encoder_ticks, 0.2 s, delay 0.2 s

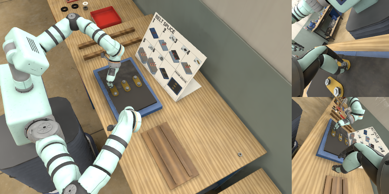R joints 97 106 -72 122 146 -66 -14, 432 -267 999, 0 0 -100, 42 91 0, 17, tips 13 19 105, 13 60 105, 5 36 62. L joints 104 49 -83 96 154 -77 -48, 449 15 910, 1 -1 -100, 62 79 0, 6, tips 14 -26 104, 13 -51 106, 5 -38 53. Torso joints 159. Base. Camera 290 -717 1887, 25 50 -83, 90 -44 0
3153,3256,1224,3439,3711,1292,1886,17,13,19,105,13,60,105,5,36,62,3235,2604,1106,3144,3798,1176,1500,6,14,-26,104,13,-51,106,5,-38,53,159,0,0,2048

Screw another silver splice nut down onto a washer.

3153,3255,1224,3438,3712,1292,1886,17,13,19,105,13,60,105,5,37,62,3223,2597,1122,3132,3802,1148,1502,7,14,-25,104,13,-52,106,5,-38,53,159,0,0,2048
